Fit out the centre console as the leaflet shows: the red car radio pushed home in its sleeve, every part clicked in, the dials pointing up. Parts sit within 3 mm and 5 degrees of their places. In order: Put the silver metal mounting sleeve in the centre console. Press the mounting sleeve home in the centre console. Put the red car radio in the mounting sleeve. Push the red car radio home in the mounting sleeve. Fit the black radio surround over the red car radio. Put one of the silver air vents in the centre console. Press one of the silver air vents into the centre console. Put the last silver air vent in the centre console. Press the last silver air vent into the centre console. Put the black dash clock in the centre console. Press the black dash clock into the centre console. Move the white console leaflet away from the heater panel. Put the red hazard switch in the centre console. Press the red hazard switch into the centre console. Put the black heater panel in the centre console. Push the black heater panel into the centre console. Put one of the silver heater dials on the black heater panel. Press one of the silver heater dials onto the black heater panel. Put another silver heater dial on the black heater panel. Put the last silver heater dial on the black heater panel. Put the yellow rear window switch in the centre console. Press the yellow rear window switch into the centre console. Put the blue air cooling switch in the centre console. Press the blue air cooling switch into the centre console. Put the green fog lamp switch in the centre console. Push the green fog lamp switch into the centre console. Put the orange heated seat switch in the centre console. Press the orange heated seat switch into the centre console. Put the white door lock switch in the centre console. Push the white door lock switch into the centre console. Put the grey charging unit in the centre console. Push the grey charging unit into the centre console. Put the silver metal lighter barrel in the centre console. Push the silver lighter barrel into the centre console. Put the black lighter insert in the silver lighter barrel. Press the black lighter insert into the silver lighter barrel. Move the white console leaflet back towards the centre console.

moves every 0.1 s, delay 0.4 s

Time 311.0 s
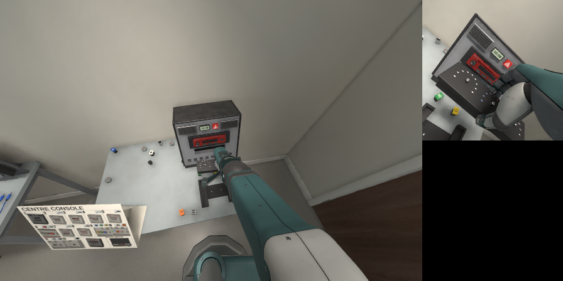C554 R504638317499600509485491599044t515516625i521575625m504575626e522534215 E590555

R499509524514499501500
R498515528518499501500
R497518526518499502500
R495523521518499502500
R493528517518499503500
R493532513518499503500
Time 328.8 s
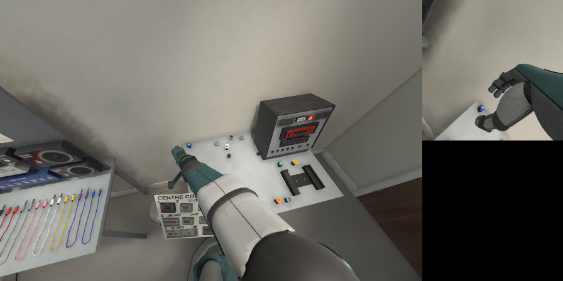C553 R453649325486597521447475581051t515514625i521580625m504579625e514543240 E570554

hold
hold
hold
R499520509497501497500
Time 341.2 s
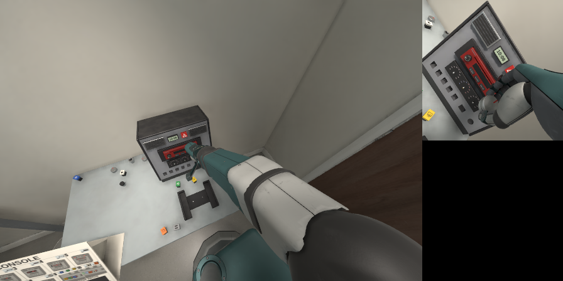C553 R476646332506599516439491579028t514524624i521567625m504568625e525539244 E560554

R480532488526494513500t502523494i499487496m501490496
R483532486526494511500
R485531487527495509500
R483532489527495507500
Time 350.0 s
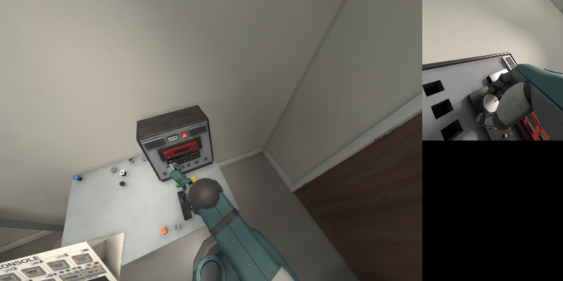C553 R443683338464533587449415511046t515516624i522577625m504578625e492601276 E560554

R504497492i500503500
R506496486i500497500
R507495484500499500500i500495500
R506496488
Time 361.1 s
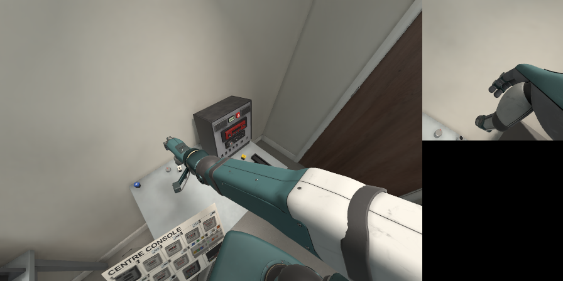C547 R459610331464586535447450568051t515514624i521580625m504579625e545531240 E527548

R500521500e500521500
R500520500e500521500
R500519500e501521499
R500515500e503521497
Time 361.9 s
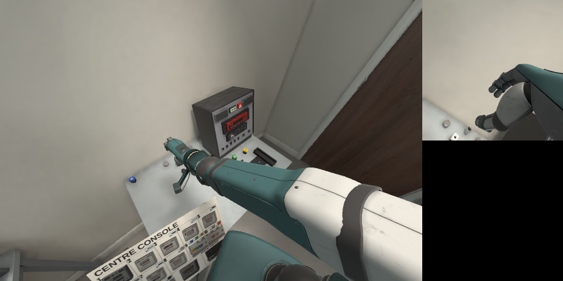C547 R459611331464586535447450568051t515514624i521580625m504579625e545531241 E527548

hold
R497516516496502498500
R494530534492505496500
R494539543490506494500
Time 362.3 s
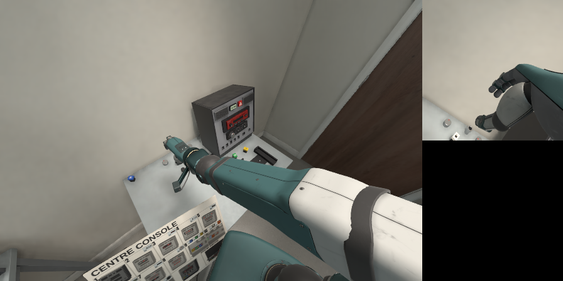C547 R459610331464586535447450568051t515514624i521580625m504579625e546532240 E527548

R497538542491505493500
R501537541491505493500
R502539542490505493500
R502541543489506493500
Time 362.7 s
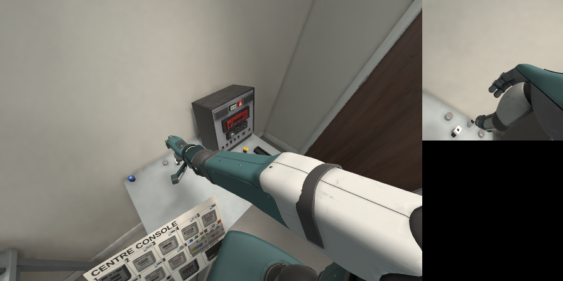C547 R457618340469590529448458574051t515514624i521580625m504579625e540533247 E527548

R502541542489506494500
R501540541489506494500
R500539541488507495500
R500539541488508497500
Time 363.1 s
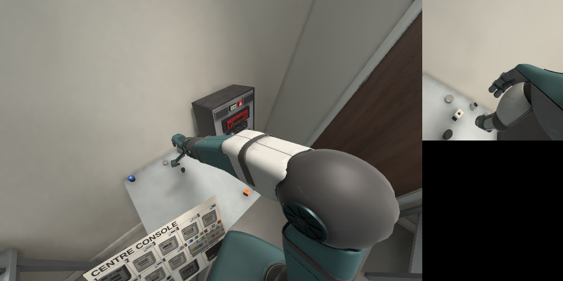C547 R457635357481597517450475583051t515514624i521580625m504579625e528539265 E527548

R500539541490509499500
R499537542492511501500
R499536544494512503500
R501533545497513505500
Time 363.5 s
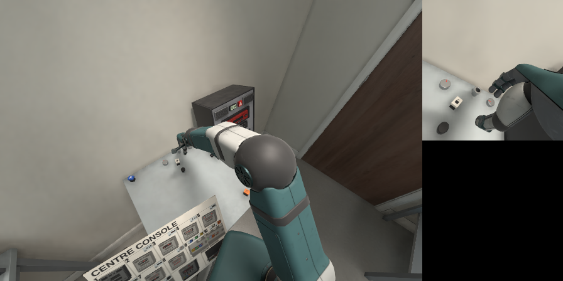C547 R457652373490599501457495590051t515514624i521580625m504579625e519552284 E527548

R503530545499513507500
R505526540501511507500
R507522535503509506500
R507516527503507505500
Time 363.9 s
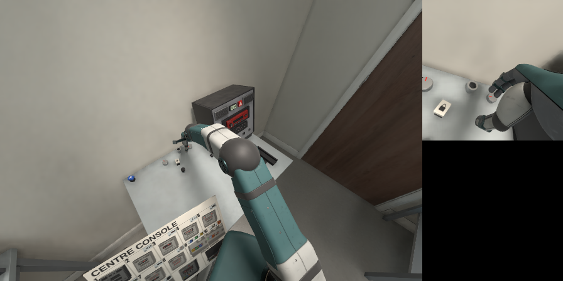C547 R456668391487599490471506596051t515514624i521580625m504579625e513571299 E527548

R507512520503505504500
R506508514503504503500
R504506510
R503503507501502501500
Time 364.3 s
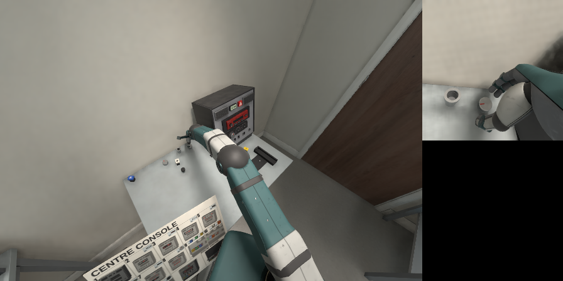C547 R457679407478597493486504599051t515514624i521580625m504579625e512589309 E527548

R503502505501501501500
R502501503
hold
hold
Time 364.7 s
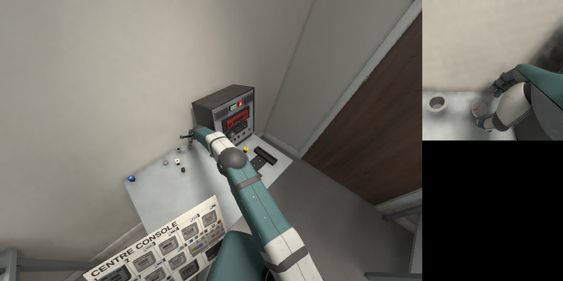C547 R459682412474597497490501600051t515514624i521580625m504579625e513596312 E527548

hold
R499505499
R498510498
R497513498
R497513498
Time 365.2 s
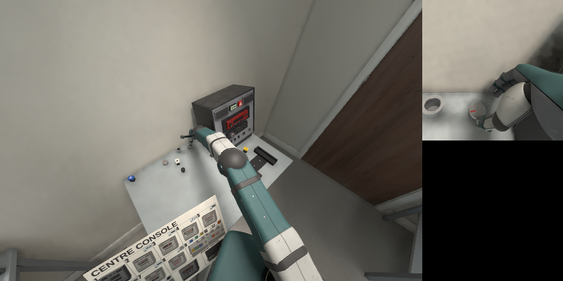C547 R459682413473596498491500600051t515514624i521580625m504579625e513597313 E527548

R497513498
R496511499500500501500
R497509499
R498507499
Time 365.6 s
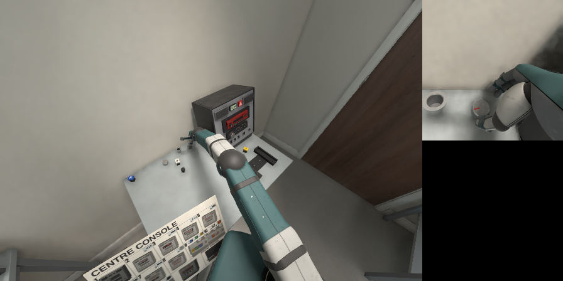C547 R458687413473596497491500600051t515514624i521580625m504579625e513599313 E527548

R499504499
R499503500
R499502500
R500502500
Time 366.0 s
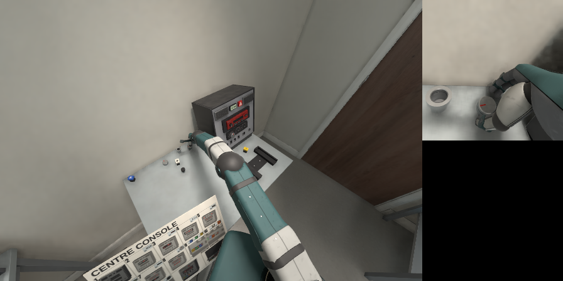C547 R457691412473596497491500600051t515514624i521580625m504579625e512603313 E527548

hold
hold
R500500500
hold
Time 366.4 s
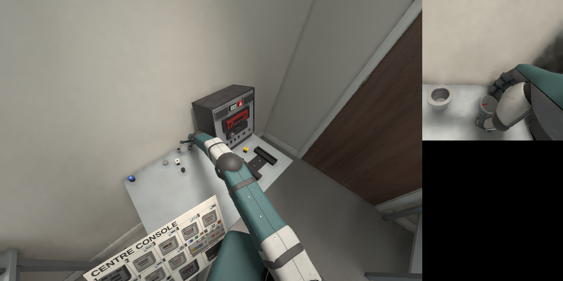C547 R457692412472596497491500600051t515514624i521580625m504579625e512604313 E527548

hold
Rt500512500i500488500m500489500
hold
Rt500511500i500488500m500489500
Rt500503499i500498500m500499500
Rt501510498i500495499m500498499
Rt502519495i500490497m500496498
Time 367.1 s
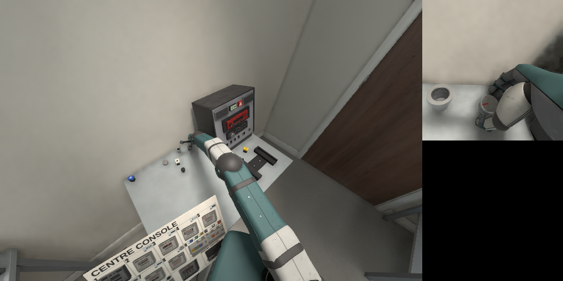C547 R457693412472596497491500600046t515516625i521577625m504577625e512604313 E527548

Rt502522493i500487496m500493497
Rt502523493i500485495m500491497
R500497500t501522494i499485496
R500491500t501521494
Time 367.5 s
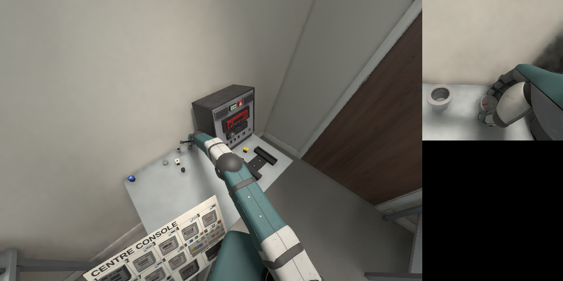C547 R457693412472596497491500600031t515524624i521569625m504570625e512604314 E527548

R500484500
R500479500
R500475500
R500474499
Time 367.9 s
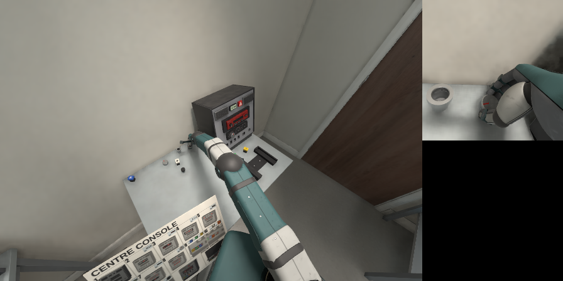C547 R457692412472596497491500600028t515526624i522568625m504569625e512604313 E527548

R500478499
R500489500
hold
R500500500
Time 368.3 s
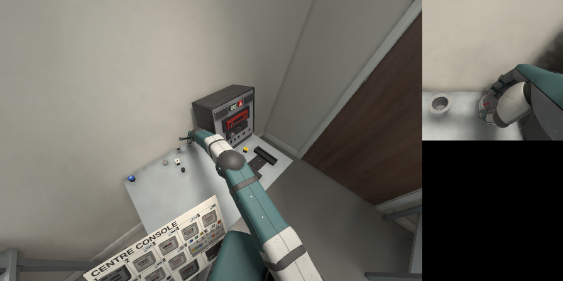C547 R457684412472596498491500600028t515526624i521568625m504569625e512598312 E527548

hold
hold
R497486481499505505500
R496474462497510511500
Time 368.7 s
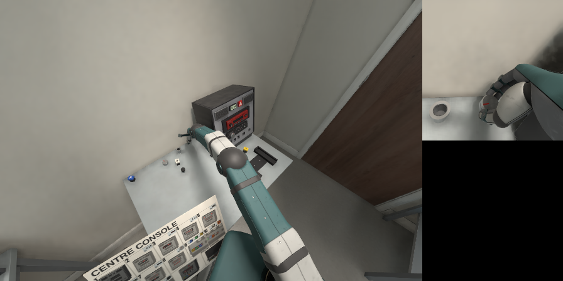C547 R457679412472596497491500600028t515526624i521568625m504569625e512595312 E527548

R503469450497513513500
R512476449496514514500
R521482451495516514500
R529485452494517514500
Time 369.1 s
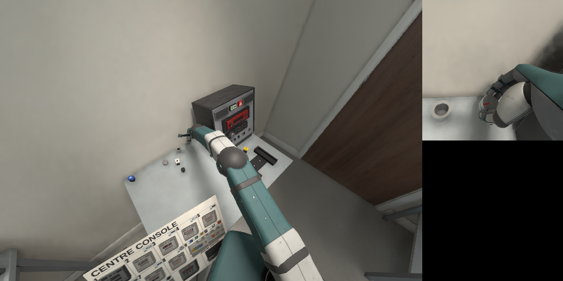C547 R456677409470595497493501600028t515526624i521568625m504569625e513590309 E527548

R539488457494519514500
R545491464494521515500
R548492473495522516500
R548492481496523516500
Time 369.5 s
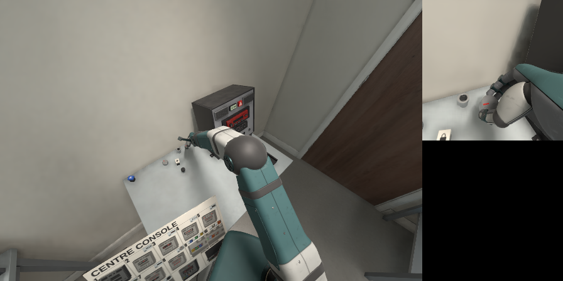C547 R460666389451587502513506599028t515526624i521568625m504569625e517566298 E527548

R549492489496523516500
R549493495497524516500
R549492502498524516500
R548491508499523516500
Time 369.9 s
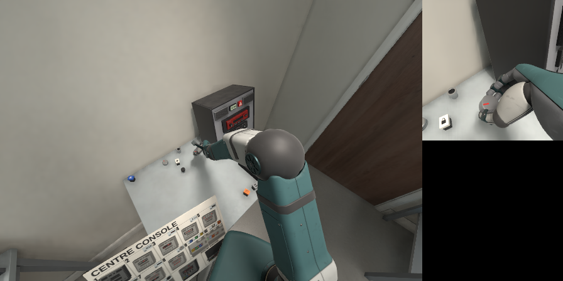C547 R477661374435575513539518590028t515526624i521568625m504569625e526552288 E527548

R549492513500523516500
R550493516501523517500
R550493521503523517500
R550494525504522517500
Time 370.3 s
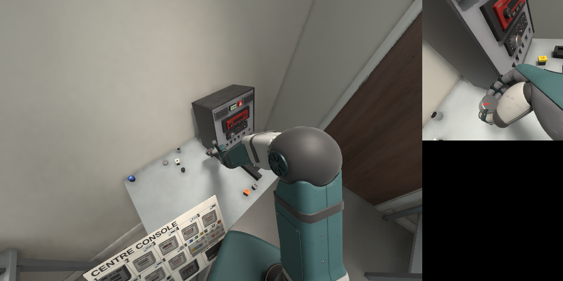C547 R496657373427559534561534572028t515526624i521568625m504569625e533547283 E527548

R550497529505521516500
R550499532506519514500
R548503536507517512500
R543507537508514511500
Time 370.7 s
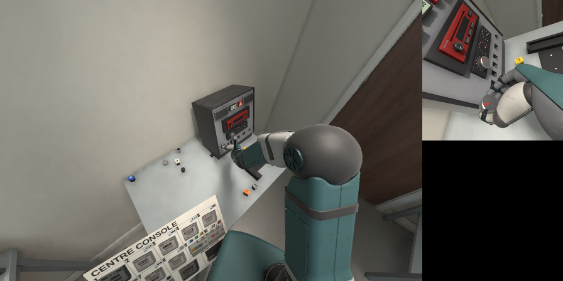C547 R516653380430540559571549550028t515526624i521568625m504569625e540546285 E527548

R534508531507511508500
R524507524505507505500
R513505518503504503500
R505505514502502502500
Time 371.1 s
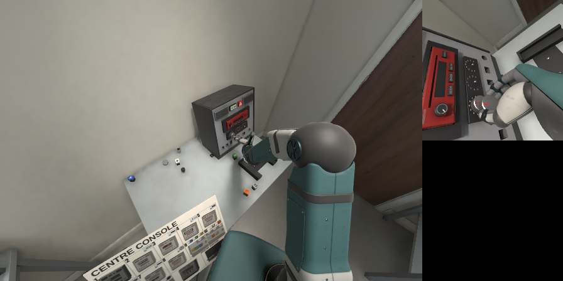C547 R536652394443521579571561535028t515526624i521568625m504569625e546552292 E527548

R500504510
R498503507
R497501505500500500500
R498501503
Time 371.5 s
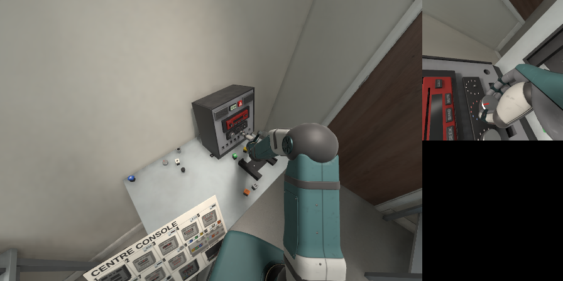C547 R546654405450509586569565532028t515526624i521568625m504569625e549560300 E527548

R499500501500500500500
R500500500
hold
hold
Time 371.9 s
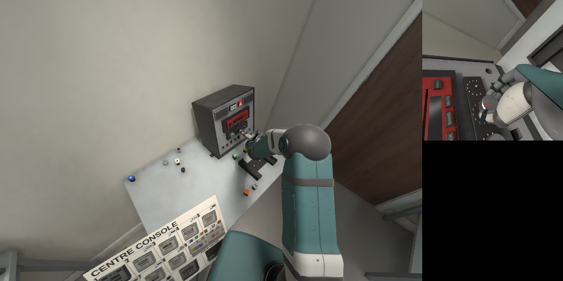C547 R545655409450508586568566533028t515526624i521568625m504569625e549562303 E527548

R498500502500499499500
R496500505
R496500505
R497500504500499500500
R498500503
R499500502
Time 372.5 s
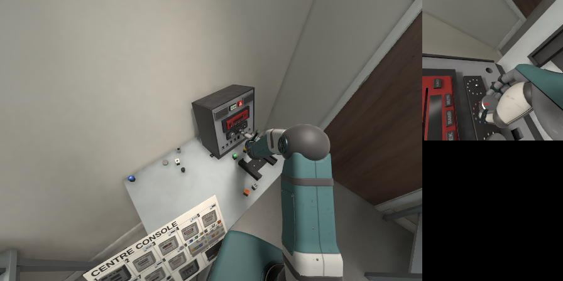C547 R545656409450508586568565533028t515526624i521568625m504569625e549563303 E527548

R499500501
R498499500
R498500500
R499501500
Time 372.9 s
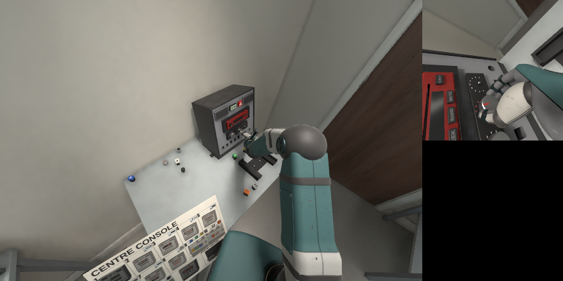C547 R543656411449508586568565534028t515526624i521568625m504569625e548564304 E527548

R499502501
hold
R500500501
hold
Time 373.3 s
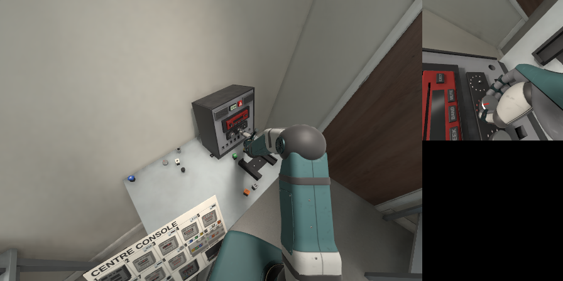C547 R543656412449508586568565534028t515526624i521568625m504569625e548564304 E527548

hold
hold
R499500501
R499500502
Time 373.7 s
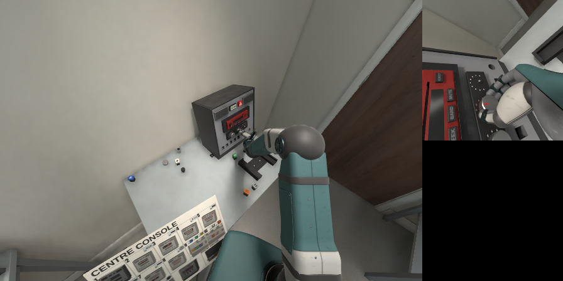C547 R542656412449508585568565534028t515526624i521568625m504569625e548564304 E527548

R499500502
R498501502499500500500
R498501503
R498501503
R498501503500499500500
